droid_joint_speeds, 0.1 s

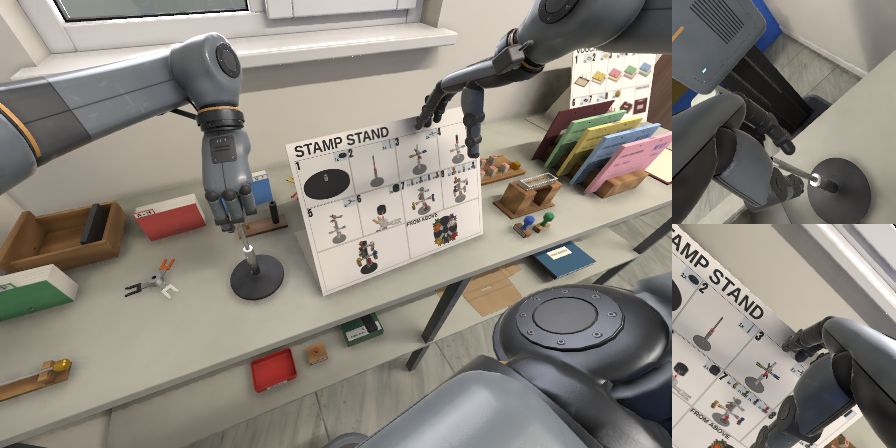R joints 47 147 -58 115 -40 44 162, 421 -436 267, 0 0 -100, 100 0 0, 96, tips 17 -13 122, 29 106 124, 6 107 125, -18 107 121. L joints 107 18 -99 47 -43 112 33, 500 -59 183, 5 -2 -100, 96 -26 6, 11, tips 17 -27 124, 25 -66 125, 6 -44 75, -13 -40 67. Torso joints 505. Base. Camera 120 -40 511, 61 -35 -72, -49 -87 0

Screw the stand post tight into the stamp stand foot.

[0.00, 0.00, 0.00, 0.00, 0.00, 0.00, 0.00, 0.00, 0.000, 0.000, 0.000, 0.000, 0.000, 0.000, 0.000, 0.000, 0.000, 0.000, 0.000, 0.000, -0.01, -0.05, -0.01, -0.06, 0.03, 0.08, 0.02, 0.88, 0.000, 0.000, 0.000, 0.000, 0.000, 0.000, 0.000, 0.000, 0.000, 0.000, 0.000, 0.000, 0.000, 0.000, 0.000, 0.00]
